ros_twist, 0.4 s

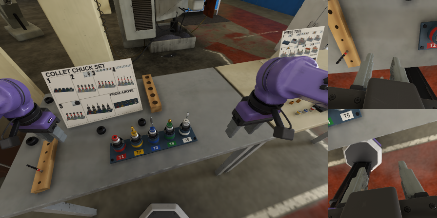R 356 -248 1104, 1 0 -100, 19 -98 0, 59. L 363 390 1046, 1 0 -100, -2 -100 0, 34. Base. Head 0 49. Camera 128 0 1470, 66 0 -75, 0 -100 0

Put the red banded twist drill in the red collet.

right_twist: {linear: {x: 0.000, y: 0.000, z: 0.000}, angular: {x: 0.00, y: 0.00, z: 0.00}}
right_gripper: {position: 0.059}
left_twist: {linear: {x: -0.102, y: 0.178, z: -0.027}, angular: {x: 0.00, y: 0.01, z: 0.00}}
left_gripper: {position: 0.036}
cmd_vel: {linear: {x: 0.000, y: 0.000}, angular: {z: 0.000}}
head: {pan: 0.00, tilt: 0.00}
